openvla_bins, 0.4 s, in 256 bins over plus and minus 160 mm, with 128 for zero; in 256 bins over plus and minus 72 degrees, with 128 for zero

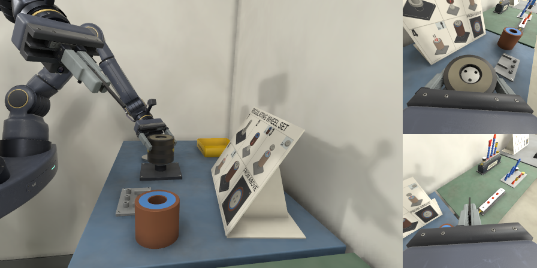R -152 -75 357, 68 69 -24, -48 17 -86, 4. L -146 38 912, 56 67 -48, -73 12 -68, 100. Base. Camera 363, 4 -97 -23

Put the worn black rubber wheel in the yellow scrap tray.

129 128 128 128 128 128 1 129 118 126 128 128 128 208 128 128 128
